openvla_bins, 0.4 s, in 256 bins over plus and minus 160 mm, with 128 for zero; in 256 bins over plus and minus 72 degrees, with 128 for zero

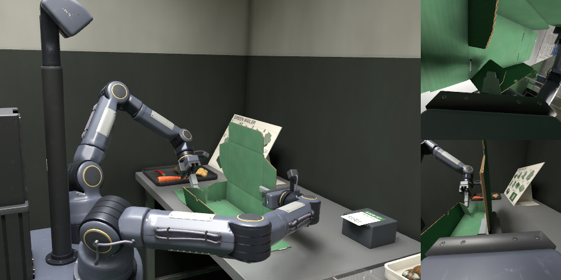R 179 165 1330, -44 -15 89, 90 -11 42, 2. L -54 188 1494, 28 85 -44, 34 -52 -78, 0. Base. Camera 559, 2 -98 -20

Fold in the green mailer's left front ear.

128 128 128 128 128 128 0 118 143 101 131 128 129 1 128 128 128
